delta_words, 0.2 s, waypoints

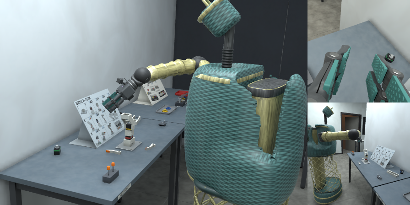R -212 450 1650, -71 65 -27, -37 -1 93, 38. Base. Camera 764, 1 25 97, 100 -3 0

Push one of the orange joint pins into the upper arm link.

R left 4 down 9 near 32 tipaway 3 ccw 6 tipright 7 B500500500
